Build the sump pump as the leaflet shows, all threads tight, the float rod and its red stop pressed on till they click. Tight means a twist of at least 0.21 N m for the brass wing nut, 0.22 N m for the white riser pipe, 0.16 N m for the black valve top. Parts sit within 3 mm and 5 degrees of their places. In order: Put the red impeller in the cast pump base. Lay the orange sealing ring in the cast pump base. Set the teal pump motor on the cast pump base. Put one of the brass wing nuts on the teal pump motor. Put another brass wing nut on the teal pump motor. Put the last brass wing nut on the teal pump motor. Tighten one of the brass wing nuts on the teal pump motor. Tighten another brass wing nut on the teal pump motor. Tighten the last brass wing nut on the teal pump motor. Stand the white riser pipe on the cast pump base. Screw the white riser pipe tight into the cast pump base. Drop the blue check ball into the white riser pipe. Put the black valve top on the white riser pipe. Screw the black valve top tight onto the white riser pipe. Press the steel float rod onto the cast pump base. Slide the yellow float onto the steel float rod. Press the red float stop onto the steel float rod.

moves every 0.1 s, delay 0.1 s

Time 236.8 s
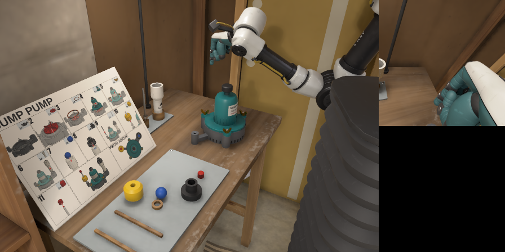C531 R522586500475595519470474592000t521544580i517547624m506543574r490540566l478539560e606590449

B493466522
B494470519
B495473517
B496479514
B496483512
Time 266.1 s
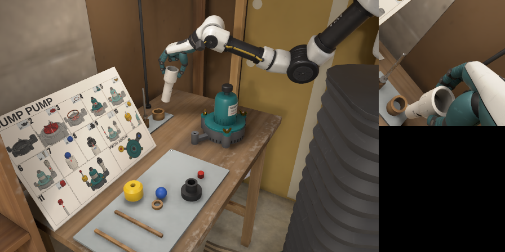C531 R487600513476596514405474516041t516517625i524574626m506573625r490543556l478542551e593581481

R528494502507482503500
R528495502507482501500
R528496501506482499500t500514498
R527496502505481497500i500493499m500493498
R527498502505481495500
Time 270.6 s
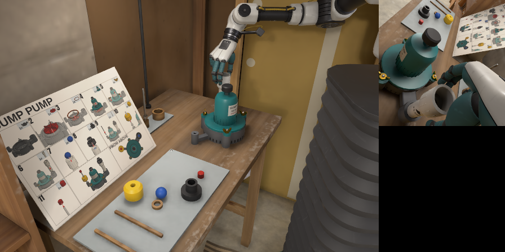C531 R535608517500600500446500416062t515509624i524586625m506586625r490540560l478540554e624549522

R499498496500469500500t500512500i500488500m500488500
R500498498501488499500i500488500m500489500
R502499500501513499500t500505500i500499500m500499500
R502499501501533500500t501519496i499495499m500495498r500501498l500500498
R503499501500542500500t503534490i498487497m500488495r500500497
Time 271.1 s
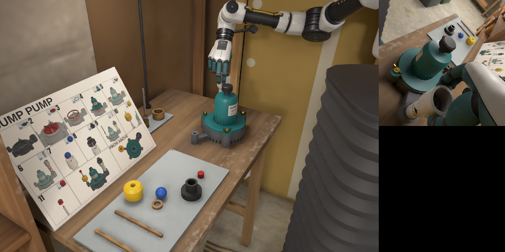C531 R534608516500600500466500406043t514518625i524576625m506575625r490540566l479539559e613558516

R502498499500542500500t505537487i498483496m499485495r500500497l501500497
R501498499500539500500t505532489i499484496m499486495r500500497
R500497498500535501500t504524494i499485498m500487497
R500497497500524501500t501507499i500496500m501496499r500500501l500500501
R500498497500509501500t500498500i499501500m500501500
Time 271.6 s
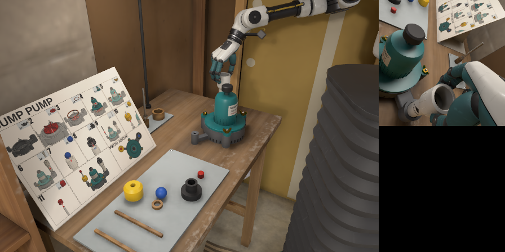C531 R535608517500600501416501446039t513522624i524576625m506575625r490540562l479539556e630538527

R499498498500490500500t501497500i499504500m500503500
R499498499500475500500t501494500i499506500m500505500r500500501l500500501
R499498498500465500500t502489500i500509500m500510500r500500502l500500501
R499499498500461500500t502491500i501504500m500506500l500500502
R499499497500457500500t502495500r500500502
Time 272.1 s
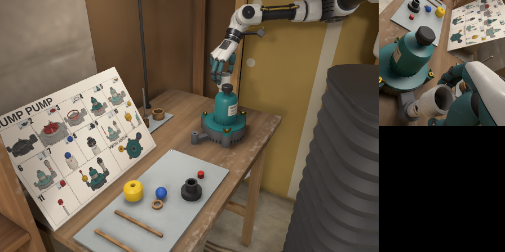C531 R535608517500600500436500423058t513512624i523585626m506583625r490540564l479539558e627545524

R499498497500458499500t501507501i500493500m500492501
R499498497500471499500t501511501i500488500m500488501
R500498498501490499500t500502500i500500499m500499500
R502499501501516499500t501514498i500496499m500496498r500500499l500500499
R503499501501535500500t502530492i499489498m500490496r500500497l500500497
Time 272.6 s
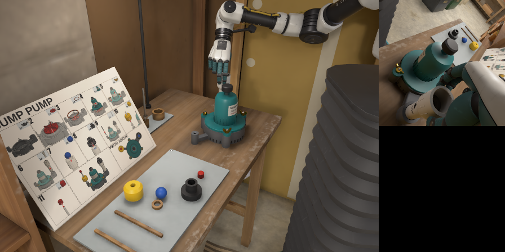C531 R534608516500600500476500403049t515514625i524578625m506577625r490540566l479539559e611559515

R503498501500543500500t504545484i498479496m499481494l501500497
R502498499500542501500t506539485r500500497
R501498498500539500500t507534489i498481496r500500497l501501498
R500498497500533501500t507529491i498483497m500486496l500500498
R500498497500520501500t506524493i498485497m501488497r500500497l500500498
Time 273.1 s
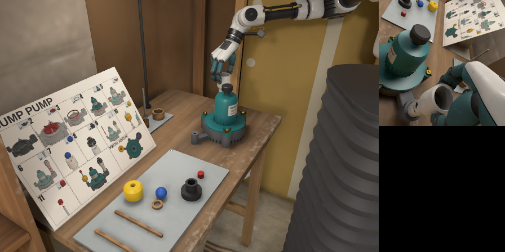C531 R535608517501600500421501439038t512522624i524576625m505574624r490540561l479540555e628542525

Rt506520495i499489498m501491498l500500498
Rt505516497i499491499m500493499r500501497l500501498
Rt505512498i499493499m500495499l500501498
R500498497t504511498i499494499m500496499
R500498497500502500500t502505500i500497500m500498500
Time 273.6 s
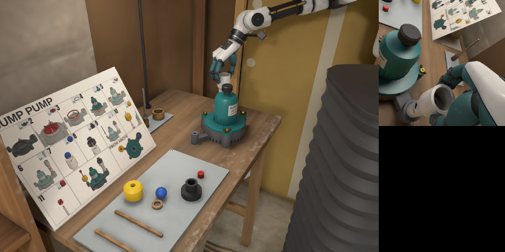C531 R535608517500600500414500448040t513520624i524576625m506574625r490541558l478541552e630534528

R500498497500503500500t500501500i500501500m500501500r500499501l500499501
R500498498500494500500t500498500i500503500m500503500
R500499499500479499500t501497500i500505500m500505500
R499499498500469500500t502488500i500511500m500511500r500500502l500500502
R499498497500463500500t502490500i500507500l500500503
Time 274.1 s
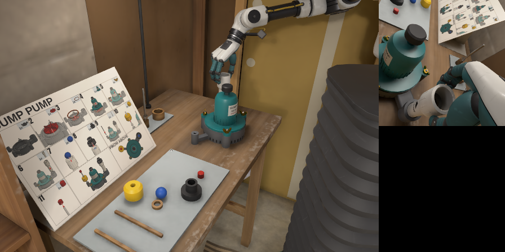C531 R535608517500600500424500436048t513516624i524580625m506578625r490540558l478540553e630539526

R499498498500459500500t501494500i500502500m500504500r500501504
R499499498500456499500t501505500i500498500m500498500r500500506l501499505
R499499497500464499500t501513500i500488500m500488500
R500498497500480499500i500488500m500488500
R502498500501506499500t500502500i500499500m501500500
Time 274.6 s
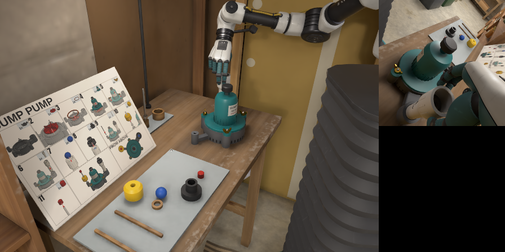C531 R534608516500600500477499403048t515515625i524578626m506578625r490540565l479539559e612559515

R502499501501529500500t500514498i499499500m500499499r500501499l500501499
R503499501501542500500t502531492i498490498m500491497r500500497l500500498
R502498500500543500500t505544483i498480495m499481493l501500497
R501498498500540500500t507539485m499485495r500500497l501500497
R500497498500537501500t507534488i498480495m500483495
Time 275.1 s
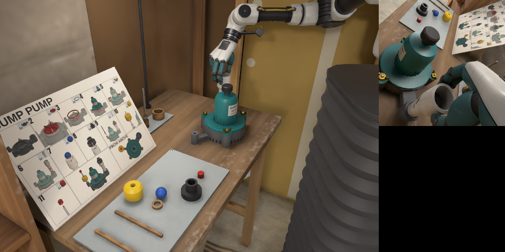C531 R535608517501600500433501426038t511522623i524577625m506575624r491540563l479539557e624549522

R500497497500527501500t503514497i499492499m500493499r499500500l500500501
R500497497500514501500t500499500i500501500m500501500r500500502
R499498498500495500500t500497500i500503500m500503500
R499498498500479500500t501496500i500505500m500505500l500500501
R499498497500468500500t502489500i500509500m500509500r500500501l500500501
